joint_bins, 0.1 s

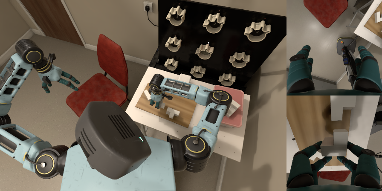R joints 69 41 -88 101 -108 82 90, 451 -145 86, 0 0 -100, -88 48 0, 47, tips 19 -32 131, 19 31 131, -19 14 127, -19 -14 127. L joints 110 66 -78 109 109 -115 138, 399 291 411, 0 0 -100, 0 -100 0, 112, tips 19 66 131, 19 -66 131, -19 -66 131, -19 66 131. Torso joints 712. Base. Camera -26 -112 1020, 49 5 -87, -4 -100 -8

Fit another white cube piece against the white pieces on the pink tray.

130 129 129 130 130 130 128 73 128 127 129 128 131 130 128 131 129 128 125 129 128 128 128 128 128 128 128 255 128 128 128 128 128 128 128 128 128 128 128 128 128 128 128 128
